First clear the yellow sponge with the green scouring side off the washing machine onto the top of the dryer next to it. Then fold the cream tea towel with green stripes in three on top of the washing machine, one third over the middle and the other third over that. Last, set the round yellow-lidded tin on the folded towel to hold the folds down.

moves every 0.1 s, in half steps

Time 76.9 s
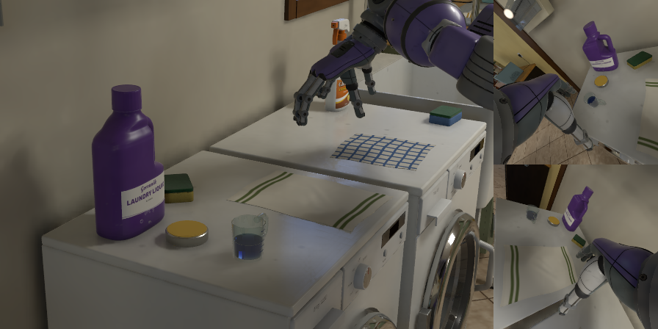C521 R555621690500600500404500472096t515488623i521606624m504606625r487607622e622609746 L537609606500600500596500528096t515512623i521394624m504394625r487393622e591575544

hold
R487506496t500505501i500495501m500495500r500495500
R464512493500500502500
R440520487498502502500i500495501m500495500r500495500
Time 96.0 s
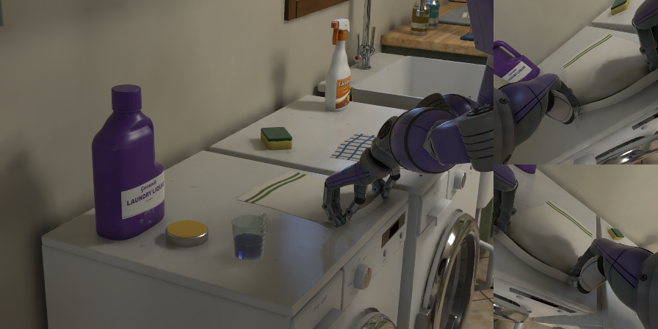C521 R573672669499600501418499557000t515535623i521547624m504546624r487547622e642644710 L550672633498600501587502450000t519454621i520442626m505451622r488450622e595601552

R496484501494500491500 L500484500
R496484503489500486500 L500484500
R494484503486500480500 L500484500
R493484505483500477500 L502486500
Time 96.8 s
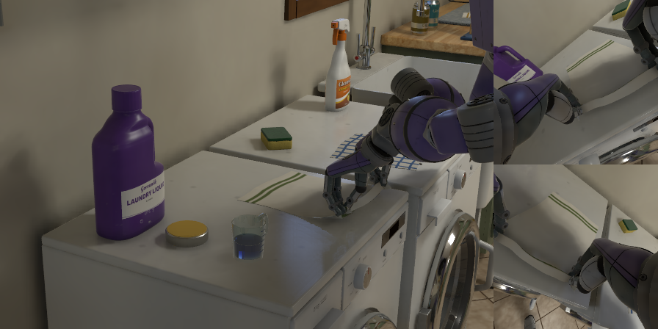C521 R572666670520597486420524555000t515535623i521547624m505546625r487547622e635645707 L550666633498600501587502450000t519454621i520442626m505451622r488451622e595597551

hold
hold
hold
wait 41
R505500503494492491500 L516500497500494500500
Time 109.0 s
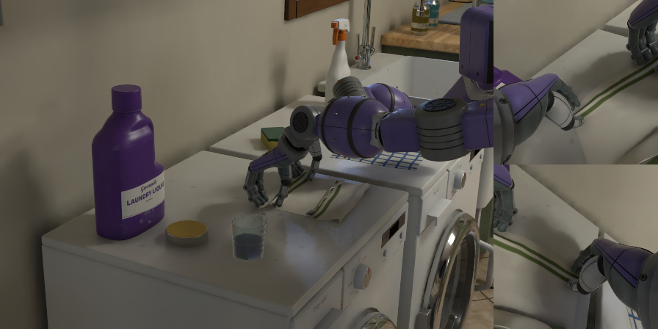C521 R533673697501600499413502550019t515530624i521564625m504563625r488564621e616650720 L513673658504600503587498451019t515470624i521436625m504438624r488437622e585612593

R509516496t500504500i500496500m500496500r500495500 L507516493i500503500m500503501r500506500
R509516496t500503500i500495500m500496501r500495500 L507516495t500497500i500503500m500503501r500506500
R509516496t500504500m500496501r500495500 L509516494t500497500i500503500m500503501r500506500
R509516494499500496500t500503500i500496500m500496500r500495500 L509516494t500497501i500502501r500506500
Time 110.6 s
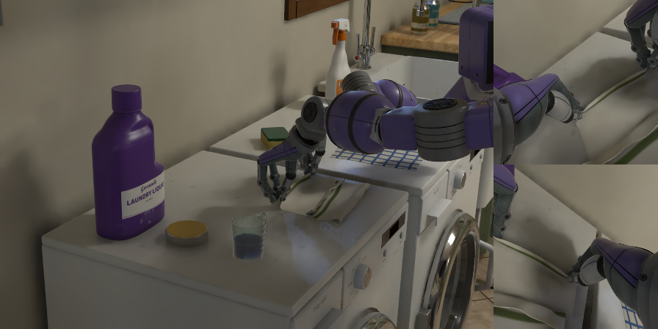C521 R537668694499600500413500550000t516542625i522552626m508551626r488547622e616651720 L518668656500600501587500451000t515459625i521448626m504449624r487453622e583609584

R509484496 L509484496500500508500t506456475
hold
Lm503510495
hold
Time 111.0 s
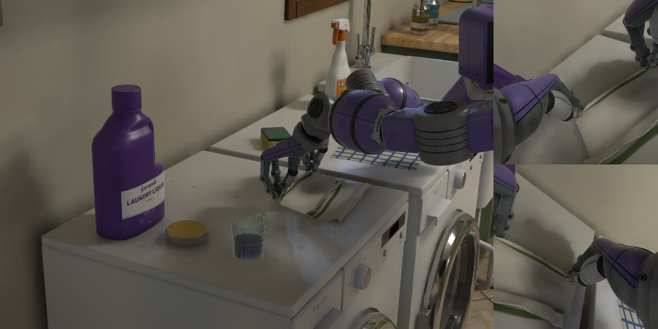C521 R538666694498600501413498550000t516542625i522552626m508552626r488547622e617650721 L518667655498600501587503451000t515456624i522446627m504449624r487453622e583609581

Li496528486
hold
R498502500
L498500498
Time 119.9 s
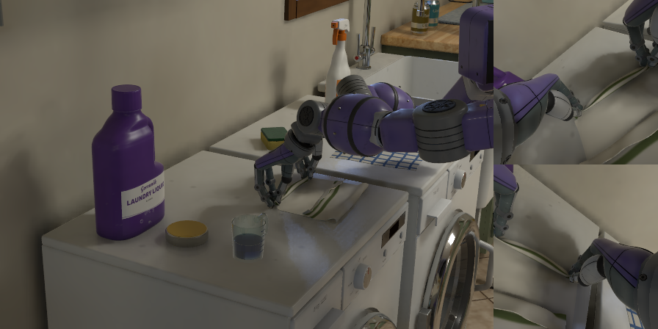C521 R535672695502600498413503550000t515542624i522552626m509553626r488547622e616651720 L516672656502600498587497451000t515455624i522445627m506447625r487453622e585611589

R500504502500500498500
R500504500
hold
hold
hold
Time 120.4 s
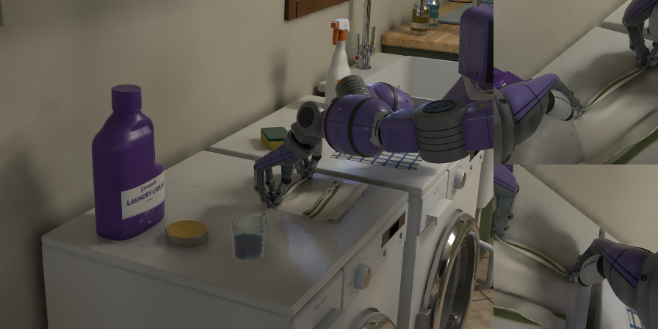C521 R535672695503600498413503549000t515542624i522552626m509553626r488547622e616651720 L516672656502600498587497451000t515455624i522445627m506447625r487453622e585611590

R498502502t505537478i497477488m496486493r500501500 L498502500t505464479i497525487m499511494r500498500
R496502503t502519490i498492495m496497496r499509501 L496502501t502483491i498511494m499501497r500492500
R494502503t501492499i499512500m498511499r499517501 L494502503t501509499i499493499m499488500r499483500
R494500503t501480501i500517500m501516500r500517500 L493500503t500521501i499487499m501484501r500481501
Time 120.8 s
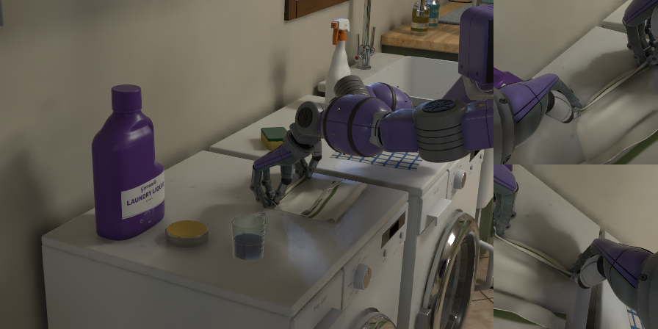C521 R534672695503600498413504550002t515541623i521558625m504559625r487559623e615651719 L515672657502600498587497451001t515457623i521442626m504441625r487441622e585611590

R494500503t501477501i500517499m500517500r501511499 L493500503t501524501i499485499m500484501r501488500
R494500503t500485501i500510499m500509500r501508499 L494500503t500517501i500487499m500492500r501492499
R494500503t500496500i500503500m500502500 L494500503t500505500i500496500m500498500r500496499
R493500503 L495500505
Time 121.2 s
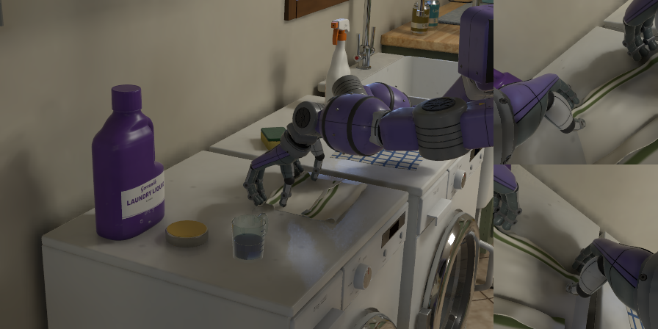C521 R533672696503600498413504550033t515523624i521571625m504570625r488569621e615650719 L514672657502600498587497451033t515477624i521429625m504430625r488430621e585611593

R493498503i500499500 L494498503
Ri500499500r500501500 L496498503i500501500
R498494500 L496494501
R500488500 L498488502
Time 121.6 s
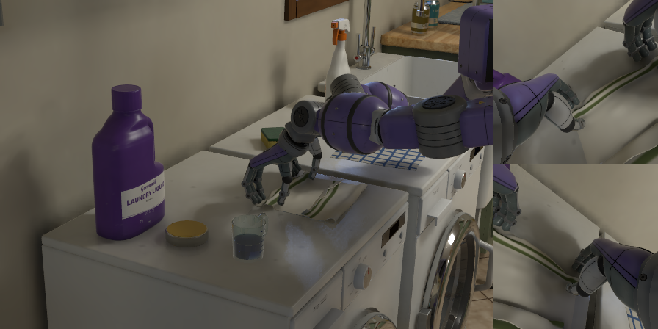C521 R532672696503600498413504550031t515523624i521570625m504570625r488570621e614650719 L513672658502600498587497451032t515477624i521430625m504430625r487430622e586611595

R502472500 L500472500e496494491
R505462495 L506462497500500498500
R516468479500488500500 L524468489497504496500
R529482462500476498500 L542480484497508493500
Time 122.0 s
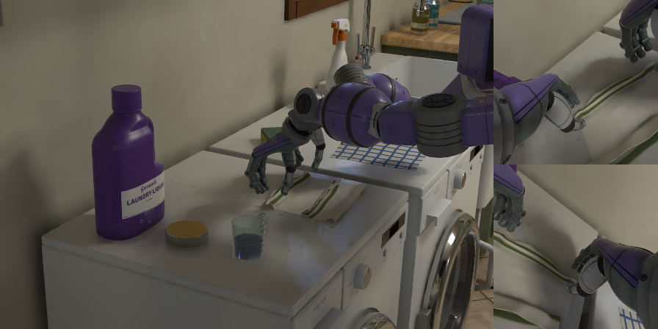C521 R535665694503600498411504545031t515523624i521570625m504570625r488571621e612649720 L516665657504600497586495449032t515477624i521430625m504430625r487430622e584609591

R538492456499470496500 L553490480497510493500
R538494456497472496500 L553492480494510491500
R537496460497476494500 L551496480495510493500
R536496463497478493500 L551498480497508493500
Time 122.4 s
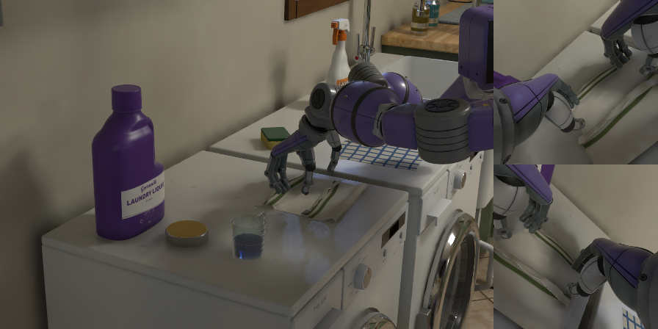C521 R543664685506600498404507527031t515523624i521570625m504570625r488571621e615649721 L527664653508599493582490444032t515477624i521430625m504430625r487430622e583608580

R536496465498482490500 L551500478497506494500
R537498468498486490500e499494504 L547498481497506494500
R537498472498492490500e496486513 L545498481
R536500475498496488500e492478520 L545500481
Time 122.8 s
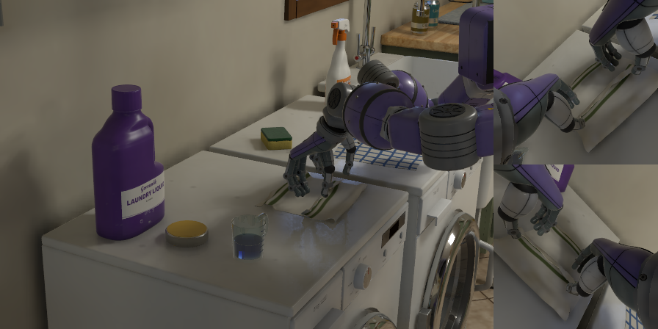C521 R550664679513599497403513519031t515523624i521570625m504570625r488571621e615648722 L537663648510599492580487441032t515477624i521430625m504430625r487430622e583608571

R536500477497498482500e481472520 L545504481
R535500479496500478500e479472518 L543506481
R535502483493500475500e477472517 L541508482
R532504488493500475500e480476514 L537508483
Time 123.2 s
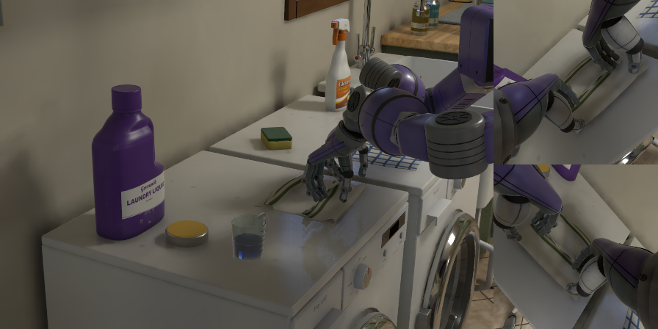C521 R558664674528596494406529518031t515523624i521570625m504570625r488571621e611642726 L546665645510599492580487441032t515477624i521430625m504430625r487430622e584608563

R521502494497500482500e487484509 L524506489
hold
R500500500500500498500
R500502500
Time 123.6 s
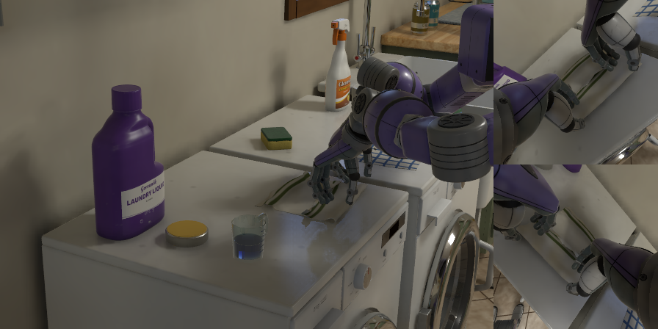C521 R560664674533594493408534517031t515523624i521570625m504570625r488571621e610640728 L548665644510599492580487441032t515477624i521430625m504430625r487430622e585609561

hold
hold
L500498502
hold
hold
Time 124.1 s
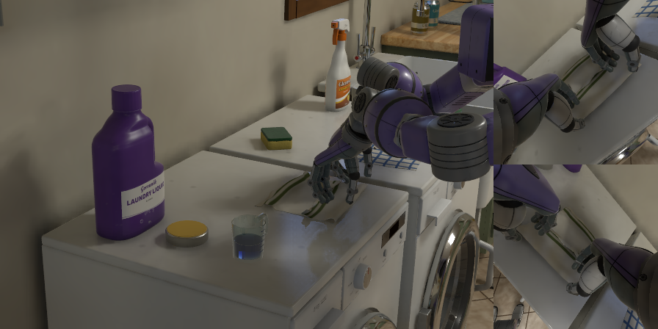C521 R560664674533594493408534517031t515523624i521570625m504570625r488571621e610640727 L548665644510599492580487441032t515477624i521430625m504430625r487430622e585609561

hold
R500514500500500502500e507490513 L500514500
R500528500501500506500e512480522 L498526500
R498530502502500508500e516484517 L496528501
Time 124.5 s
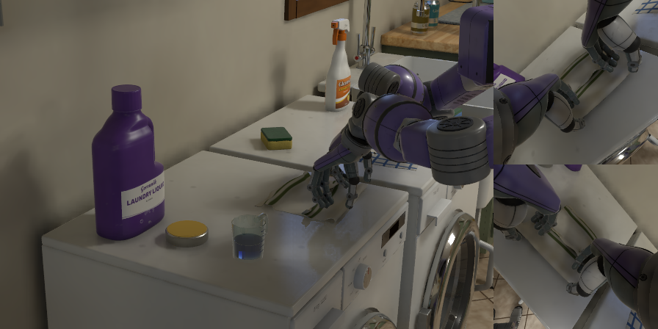C521 R560668674531595494407532518031t515523624i521570625m504570625r488571621e611638730 L548668644511599492580486441032t515477624i521430625m504430625r487430622e585610562

R494522503502500508500 L493520503
R491514504502500510500 L489514506
R487510507502500512500 L483508507
R483506509503500516500 L480502510
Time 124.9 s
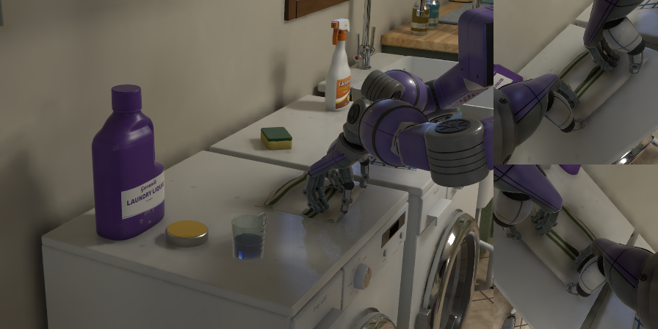C521 R558671675524597495405525518031t515523624i521570625m504570625r488571621e614638731 L545671645511599491580486441032t515477624i521430625m504430625r487430622e585612564

R480502510503500518500 L476500511
R480502510503500516500 L476500511
R480502510502500512500 L478500510
R482502510502500508500 L479502508
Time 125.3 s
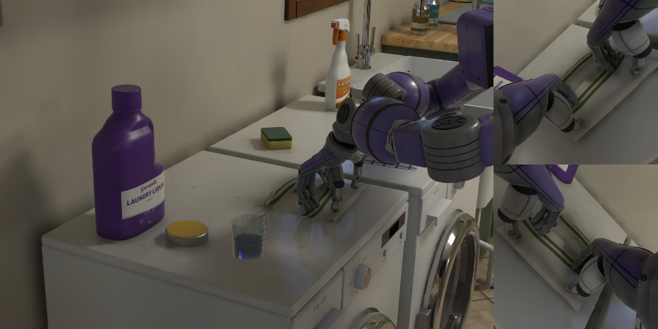C521 R553671677514599497403515518031t515523624i521570625m504570625r488571621e616637732 L540671647511599491580486441032t515477624i521430625m504430625r487430622e584612567

R481502508 L479502508
R481502508 L481502508
R479502508 L481500508
R479500508 L482500510
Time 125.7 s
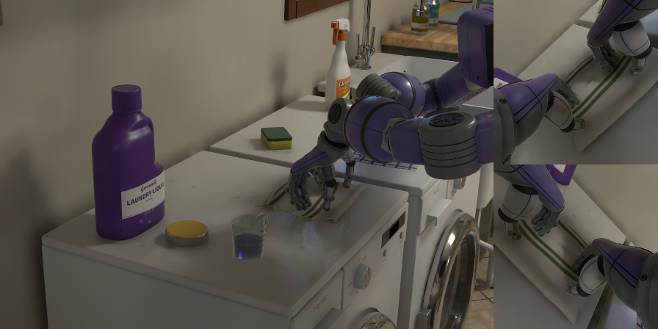C521 R549671679514599497403514518031t515523624i521570625m504570625r488571621e615637732 L536671649511599492580486441032t515477624i521430625m504430625r487430622e584612571

R480500510 L480500510
R480500510 L480502510
R479498508 L480500510
R479492508 L477492508
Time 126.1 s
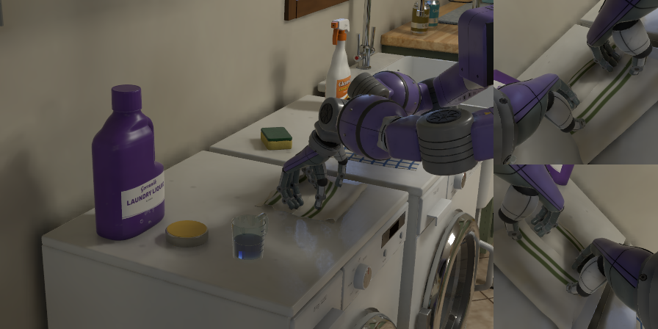C521 R545671681514599497403514518031t515523624i521570625m504570625r488571621e613636732 L532671651511599492580486441032t515477624i521430625m504430625r487430622e584611575

R480482512500502500500 L477480508
R486474523501514504500 L476474505503492504500
R494472532502524508500 L476470503503484507500
R501470536502530510500 L473470499504480509500
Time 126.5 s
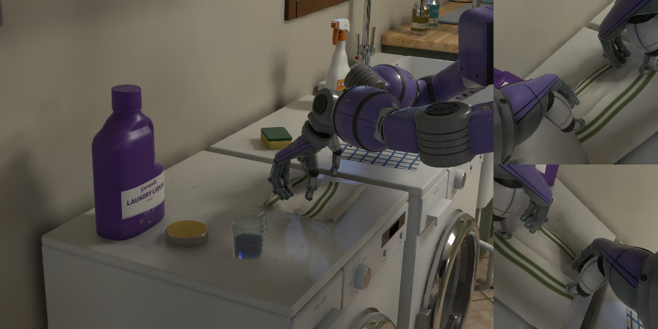C521 R542666686510599497405510529031t515523624i521570625m504570625r488571621e612635732 L527666652508599494584490447032t515477624i521430625m504430625r487430622e583609578

R501470538504532509500 L473470499506480509500
R499472539504532509500 L471472497506480509500
R497474537503530507500 L473472497505482507500
R500484522503518504500 L484482499503490506500
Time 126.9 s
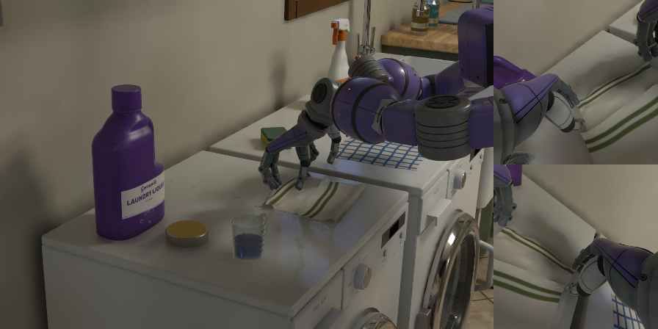C521 R542660693503600497413504549031t515523624i521570625m504570625r488571621e614635733 L521660652503600498591496458032t515477624i521430625m504430625r487430622e583606578

R500492508 L494494501500496502500
hold
hold
R479516506500498500500t500503500i500497500m500497500r500498500 L482514512504506499500t500497500i500503500m500503500r500503500
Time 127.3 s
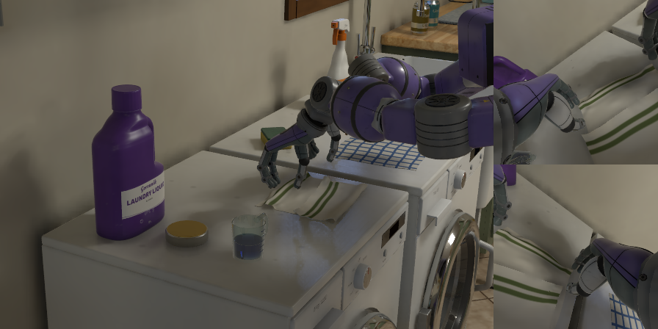C521 R542660694503600498413504550031t515524624i521570625m504570625r488571621e613635733 L521660652503600498591497458031t515477624i521430625m504430625r487430622e582606579

R460530512500494500500t500505500i500495500m500495500r500495500 L466528523506512497500t500495500i500505500m500505500r500505500
R454536513500494500500t500505500i500495500 L460538526507512497500i500505500m500505500
R461532512500494500500t500504499i500497499m500499499r500496500 L468534523506510499500i500502500m500501500
R477530507t501516496i500491498m500496499 L480530512504506499500t501485496i500508498m500505498r500501500
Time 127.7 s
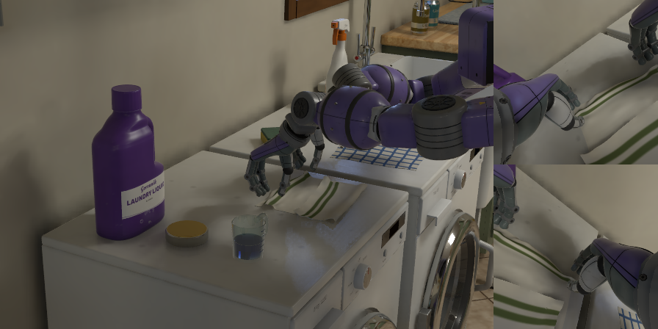C521 R533667696504600498411504546020t515530624i521564625m504565625r488565621e611635732 L514667657505600502587497451022t515471624i521435625m504435625r487435622e584609589

R488528502t500503500i500498500m500499500 L489528506t500497499i500502499m500502499
R496528501t501510497i500494498m500496499 L494528503t501489497i500507498m500505499
R498526500t499492502i500504501m500501501 L498526502t499507502i500497501m500498501
R498522500i500504501 L500524500
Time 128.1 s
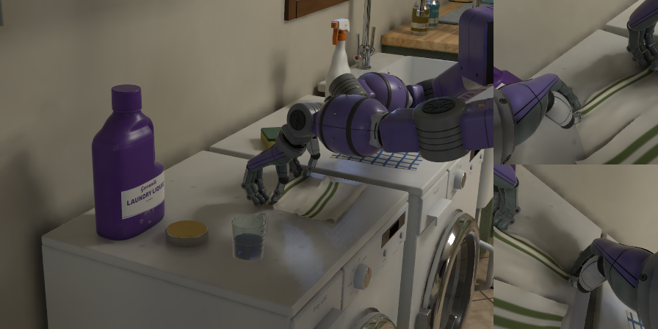C521 R532673696504600498411504546012t515535623i521561624m504563625r488565621e612637731 L513672657506600503587497451012t515466623i521439624m504437625r488435622e586612594

R500520500 L500520500
R500514500e502498502 L500514500i500498501
Ri500503501 Li500497501
Rt500496501i500503501m500502500 Lm500497502
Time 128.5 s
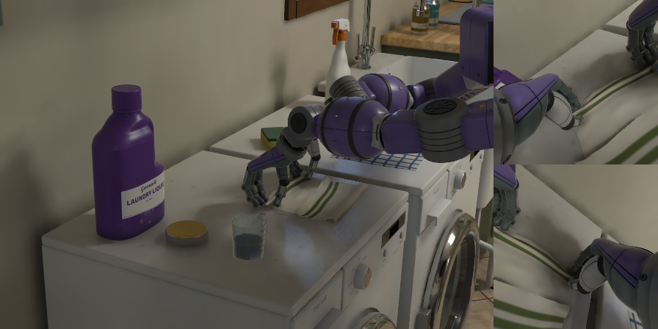C521 R532673696503600498411503546015t515532624i521562625m504563625r488565621e612637731 L512673658504600503587498451017t515470624i521438625m504438624r488435622e586613595

Rt500495501i500504501 Li501496501
Rt500499501i500501501m500499501r500498500 Lt500498500i501499501m500499502r500503500
R504514499t500502501i500498501m500496501r500495500 L502514498t500496500i500502501m500502501r500505500
R506514499i500497501 L504514497m500503501r500505500
R507516497t500504500i500496500m500495500r500495500 L507514497t500496500i500504500m500503501r500505500
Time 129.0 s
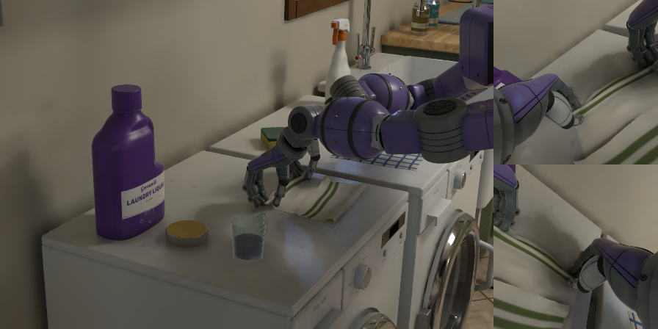C521 R532673696502600498411503546013t515533624i521561626m504561626r488561621e613637731 L513673658504600503587498451012t515467624i521440625m504440624r487439622e586613594

R509516496t500505500i500493500m500494500r500495500 L507514495t500496500i500504500m500503501r500505500
R509516496t500505500m500494500r500495500 L507514495t500496500i500504500m500503501r500505500
R509516496t500504500i500492499m500494500r500495500 L507514495t501497500i500503500m500503501r500505500
R509518496t500505500i500489498m500494499r500495500 Lt501496500i500503500m500503501r500505500
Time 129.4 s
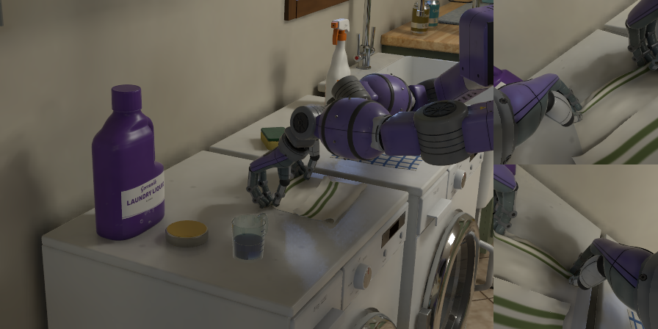C521 R533673696501600498411502546004t515538625i521559627m504554626r488555622e613637731 L514673657504600503587498451001t514462624i521446625m504446624r487445622e585613592

Rt500505500m500494500r500495500 Li500503501m500503502r500505500
Rt500505500i500491498m500494500r500495500 Lt501497501m500502502r500505500
Rt501508498i499492498m500497499r500495500 L502512498t500496500i500504500m500503501r500505500
R502510498t502524490i498483493m501492495r500497500 L502508498t501493500i500505499m500504501
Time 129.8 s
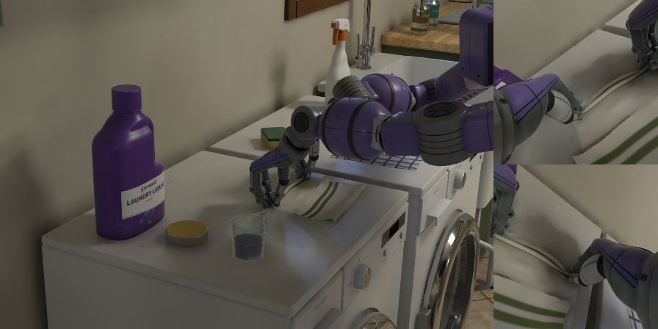C521 R533673696502600498411502546000t515541625i521554627m504551627r488548622e613637731 L514673657505600503587498451000t514462625i521448626m504450625r487452622e585613591

R503504495t505538479i497474487m501488492 L502502500t501489496i500507497m500502499
R501496494t506542475i497471485m501486492 L504496501t503473488i498516493m500507496
R503488493500500500500t506541475 L506488499500500500500t506459477i497524488m501511493
R507482495503500504500 L509480496499500504500t506457475i494525487m501513493
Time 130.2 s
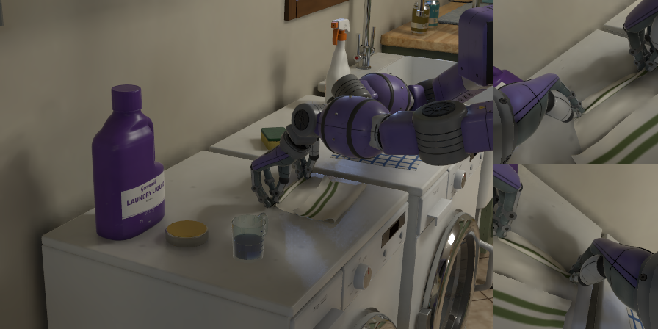C521 R534672695503600498411504546000t515543624i522553626m504551626r488547622e612637731 L515671657505600503587497451000t514449621i524456623m503453624r487453622e585612590

R513478493503500506500 L513478493497500507500t506470481i495516491
R517478493503500506500 L517478493498500509500i496519490
R519478492503500506500 L517480491498500509500i496520489
R513486493t506539476 L513488493
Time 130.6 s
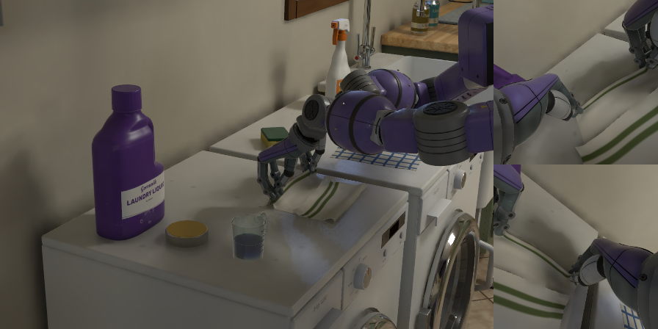C521 R537667693499600500411499546000t515543624i522553626m504551626r488547622e614636732 L518667656499600501587501451000t514445620i522454624m504453624r487453622e584610583

R506496497502500502500 L506496497500500502500
Ri496472486
Lt501507504i499498500m500498501r500496500
L500500500t501508505i500497500m499497501
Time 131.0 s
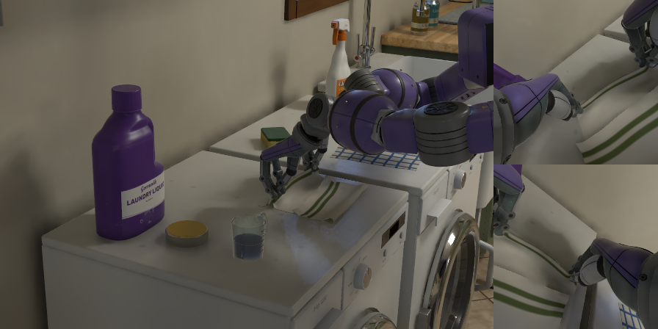C521 R537667693498600501411498546000t514544624i522553626m504551626r488547622e614636732 L518666655498600501587502451000t514446620i522454624m504453625r487453622e583610581

Lt500511505i500496500m499497501
Lt500508502i500499500m499499500
Lt499511503i501499501m500499501
Lt499511503m500499501
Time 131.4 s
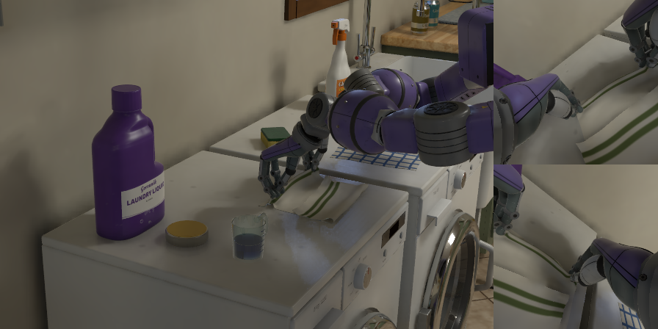C521 R537667693498600501411498546000t514544624i522553626m504551626r488547622e614636732 L518666655498600501587502451000t514445620i522452624m503451625r487450622e583610581

Lt499510503i502498502
Lt498510502
Lt497510502i502497501
hold
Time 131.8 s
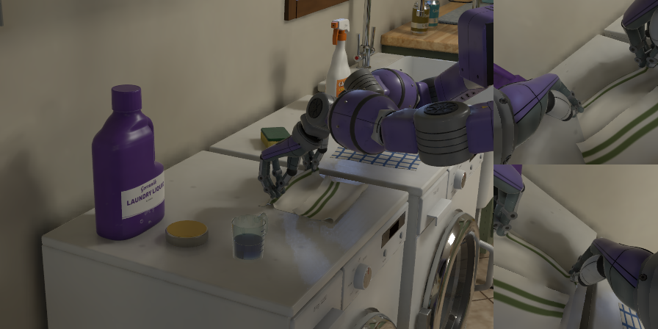C521 R537667693498600501411498546000t514544624i522553626m504551626r488547622e614636732 L518666655498600501587502451000t514447620i524453625m503452625r487450622e583610581

Lt497508502m499497501
Lt496507502i502497501m499498501
Lm499497501
hold
Lt496508502
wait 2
L498496502497500496500t496509502i502495501m499496502r500498500
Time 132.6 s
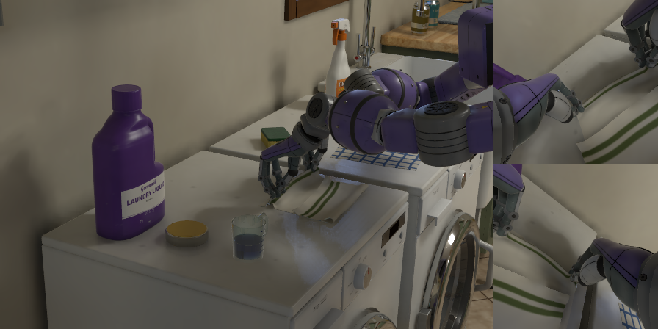C521 R537667693498600501411498546000t515544624i522553626m504551626r488547622e614636732 L518666655498600501587502451000t514448619i525453624m503453624r487449622e583610581

L496492503497500493500t495517503i503490503m499490503r500495500
L496494503497500494500t495525503i503483504m498483503r499484502
Lt495524503i500483502m499483503r500489500
L500500500t500513501i498489500m500490500
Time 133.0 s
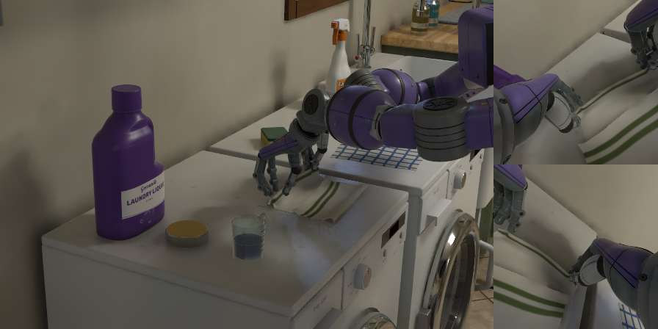C521 R537667693498600501411498546000t515544624i522553626m504551626r488547622e614636732 L518665655501600499587498451022t509472622i527435628m501436628r487437622e583609584

Lt502505501i497495499m500494499r501495499
Lt503501501i497499499m502498498r500496500
Lr500497500
Lt502499501i498500499
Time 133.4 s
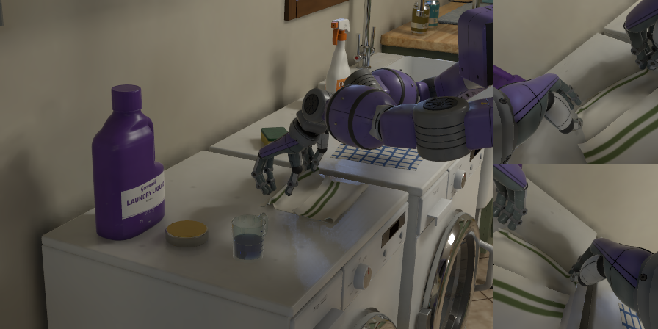C521 R537667693498600501411498546000t515544624i522553626m504551626r488547622e614636732 L518665656501600499587498451026t512474623i523433626m503433626r487433622e583608584

hold
Lt502499501
Li499500500
L498502500
L491508506i499501500
L482514514
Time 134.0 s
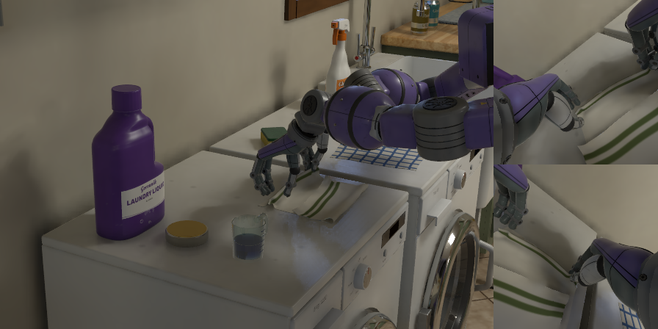C521 R537667693498600501411498546000t515544624i522553626m504551626r488547622e614636732 L517666656502600499587498451026t514473624i522433626m503433626r487433622e584609585

L484518513t501500500m501500499
L491520506
L496522501
L500524500
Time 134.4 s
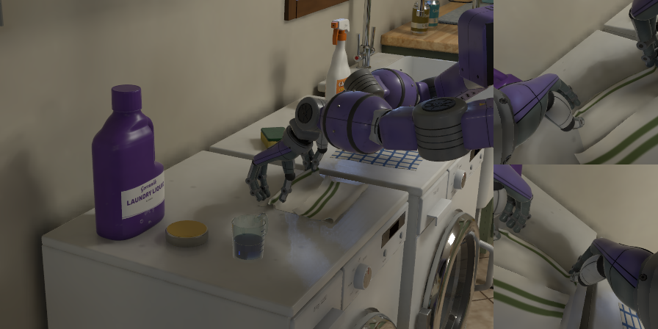C521 R537667693498600501411498546000t515544624i522553626m504551626r488547622e614636732 L515671658502600499587498451025t515473624i521433626m504433625r487433622e585611590

L500526500
L500524500
L500516500
Li500498500
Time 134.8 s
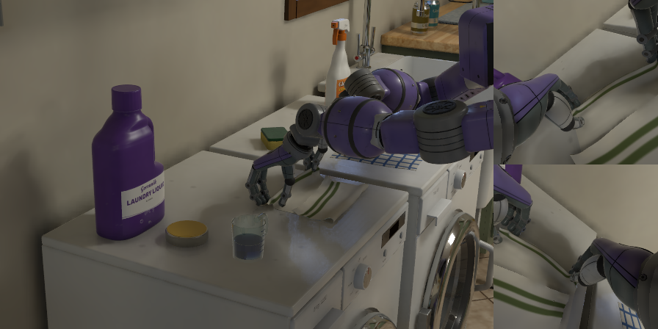C521 R537666693498600501411498546000t515544624i522553626m504551626r488547622e614636732 L514673658500600500587500451024t515473624i521435625m504433625r487433622e585612591

hold
Li500497500
Lt500498500i500500501m500501501r500503500
L504512497t500496500i500502501m500503501r500506500
L505512495m500504501
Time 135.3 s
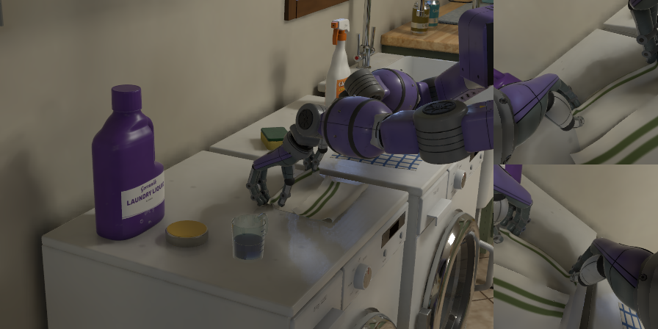C521 R537667693498600501411498546000t515544624i522553626m504551626r488547622e614636732 L515673658500600500587500451020t515471624i521436625m504435625r487437622e585612591

Lt500496500i500504500m500504500r500506500
L507512495t500497500i500504500m500505500r500506500
L507512495t500497500i500504500m500504500r500506500
Lt500497500i500503500m500504500r500506500
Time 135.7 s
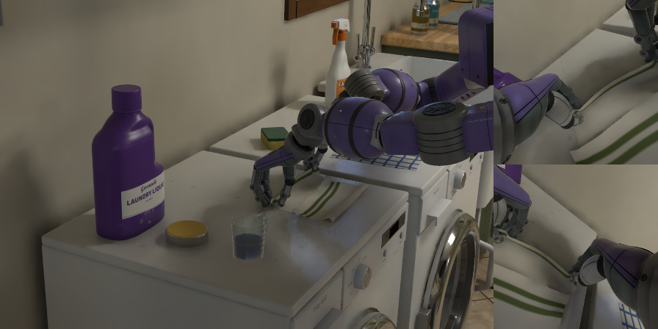C521 R537667693498600501411498546000t515544624i522553626m504551626r488547622e614636732 L515673658500600500587500451011t515467624i521441625m504441625r487444622e585612590

L505512495t500497500i500503500m500504500r500506500
L505512495t500496501i500503501m500504501r500506500
L505510495m500504501r500506499
Lt500495500i500503500m500504500
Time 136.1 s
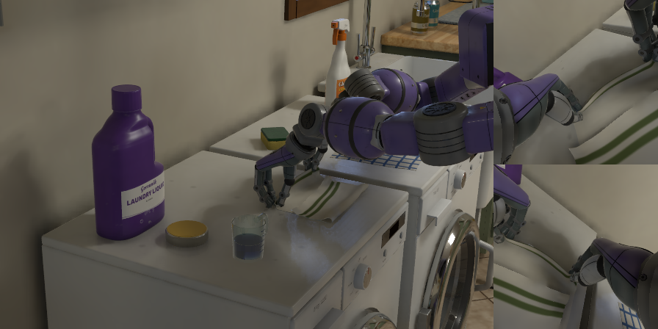C521 R537667693498600501411498546000t515544624i522553626m504551626r488547622e614636732 L516673657501600500587499451003t515463625i521445625m504446625r487451622e585612589

L501508496t500493500i500505500m500505500
L502506498t500493500m500505500
L500500498t500492499i500505500m500505500
L502492498t500496498i500506498m500501499
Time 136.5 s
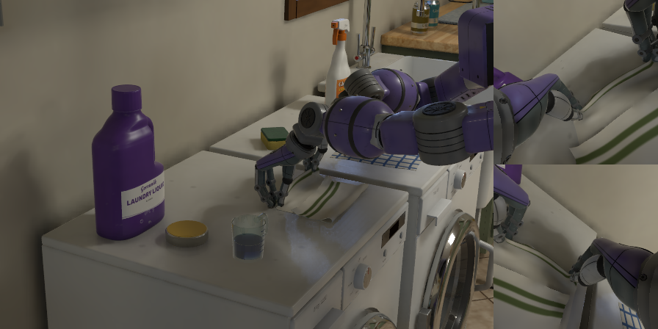C521 R537667693498600501411498546000t515544624i522553626m504551626r488547622e614636732 L516672657501600499587499451000t515462626i521447626m504449627r487452621e585612589

L503484495500500500500t502479493i499511496m500506497
L505478495500500502500t504464483i498519491m501510494
L511476494503500504500t506453474i497525487m501514492
L513476495503500506500
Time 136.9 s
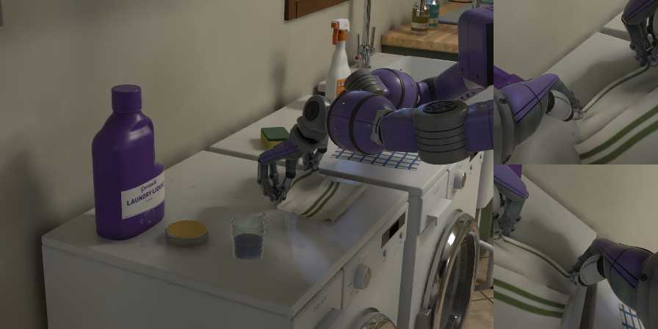C521 R537667693498600501411498546000t515544624i522553626m504551626r488547622e614636732 L518668656499600500587501451000t515460626i522448626m505450626r487452621e584610585

L507484495
L504492497
hold
hold
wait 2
